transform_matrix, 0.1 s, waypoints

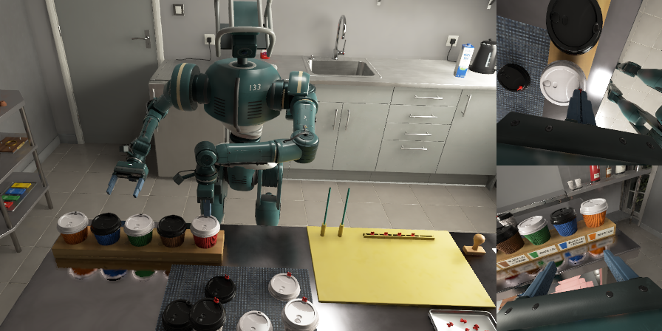R 362 -371 84, 93 0 -37, 0 -100 0, 89. L 477 -29 135, 0 0 -100, -99 -15 0, 1. Base. Camera 1418 231 898, -85 -12 -52, -16 99 3
right matrix: 0.373 0.003 0.928 0.362 0.004 -1.000 0.001 -0.371 0.928 0.003 -0.373 0.084; gripper: 0.089
left matrix: 0.154 -0.988 -0.001 0.477 -0.988 -0.154 -0.004 -0.029 0.004 0.002 -1.000 0.135; gripper: 0.001
base: 0.000 0.000 0.000

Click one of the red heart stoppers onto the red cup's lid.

right matrix: 0.372 0.003 0.928 0.363 0.004 -1.000 0.001 -0.370 0.928 0.003 -0.372 0.084
left matrix: 0.147 -0.989 -0.001 0.477 -0.989 -0.147 0.000 -0.029 -0.001 0.001 -1.000 0.131; gripper: 0.016
